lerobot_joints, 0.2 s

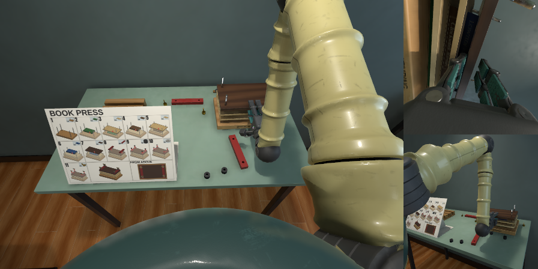R joints 114 14 -10 129 -5 106 -88, 672 -396 125, 98 -19 0, 0 1 100, 29. Torso joints 679. Head -14 52. Camera 123 -19 721, 60 -15 -78, -25 -97 0
{"j1.pos": 113.7, "j2.pos": 13.6, "j3.pos": -9.8, "j4.pos": 128.9, "j5.pos": -5.4, "j6.pos": 106.1, "j7.pos": -88.4, "grip.pos": 26, "t1.pos": 679.5, "pan.pos": -14.4, "tilt.pos": 51.7}

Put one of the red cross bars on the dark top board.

{"j1.pos": 113.4, "j2.pos": 14.2, "j3.pos": -9.6, "j4.pos": 129.4, "j5.pos": -5.8, "j6.pos": 107.0, "j7.pos": -88.9, "grip.pos": 26, "t1.pos": 680.3, "pan.pos": -14.3, "tilt.pos": 51.7}
